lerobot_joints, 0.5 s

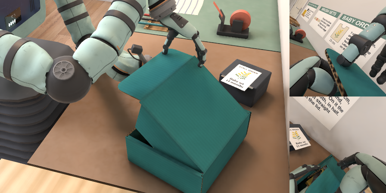R joints 79 22 -45 94 88 -142 130, 555 -12 214, 2 0 -100, 97 -23 2, 81, tips 13 -11 103, 18 86 105, 3 87 105. L joints 32 -4 -35 94 -41 -79 173, 585 13 153, 92 -37 -8, -37 -93 0, 0, tips 13 -34 104, 18 -43 105, 6 -44 106. Torso joints 226. Base. Camera 657 -693 642, -22 74 -63, 96 28 0
{"right_j1.pos": 79.2, "right_j2.pos": 22.1, "right_j3.pos": -44.9, "right_j4.pos": 93.7, "right_j5.pos": 87.5, "right_j6.pos": -142.5, "right_j7.pos": 129.9, "right_grip.pos": 100, "right_thumb_x.pos": 12.7, "right_thumb_y.pos": -10.9, "right_thumb_z.pos": 102.6, "right_index_x.pos": 17.8, "right_index_y.pos": 86.0, "right_index_z.pos": 105.3, "right_middle_x.pos": 3.0, "right_middle_y.pos": 87.4, "right_middle_z.pos": 105.1, "left_j1.pos": 32.2, "left_j2.pos": -3.6, "left_j3.pos": -34.7, "left_j4.pos": 93.5, "left_j5.pos": -41.2, "left_j6.pos": -79.0, "left_j7.pos": 172.6, "left_grip.pos": 0, "left_thumb_x.pos": 13.3, "left_thumb_y.pos": -33.6, "left_thumb_z.pos": 104.1, "left_index_x.pos": 18.5, "left_index_y.pos": -42.9, "left_index_z.pos": 105.0, "left_middle_x.pos": 6.4, "left_middle_y.pos": -43.6, "left_middle_z.pos": 105.8, "t1.pos": 225.6, "forward.pos": 0.0, "left.pos": 0.0, "turn_left.pos": 0.0}

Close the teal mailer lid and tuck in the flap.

{"right_j1.pos": 81.4, "right_j2.pos": 30.4, "right_j3.pos": -48.8, "right_j4.pos": 98.2, "right_j5.pos": 96.7, "right_j6.pos": -141.5, "right_j7.pos": 135.3, "right_grip.pos": 98, "right_thumb_x.pos": 11.8, "right_thumb_y.pos": -4.0, "right_thumb_z.pos": 104.4, "right_index_x.pos": 17.8, "right_index_y.pos": 87.6, "right_index_z.pos": 105.2, "right_middle_x.pos": 3.1, "right_middle_y.pos": 87.7, "right_middle_z.pos": 105.0, "left_j1.pos": 32.2, "left_j2.pos": -3.6, "left_j3.pos": -34.7, "left_j4.pos": 93.3, "left_j5.pos": -41.2, "left_j6.pos": -78.8, "left_j7.pos": 172.7, "left_grip.pos": 0, "left_thumb_x.pos": 17.4, "left_thumb_y.pos": -62.7, "left_thumb_z.pos": 88.0, "left_index_x.pos": 16.5, "left_index_y.pos": -28.9, "left_index_z.pos": 98.0, "left_middle_x.pos": 4.4, "left_middle_y.pos": -32.6, "left_middle_z.pos": 98.8, "t1.pos": 226.7, "forward.pos": 0.1, "left.pos": 0.2, "turn_left.pos": 0.0}
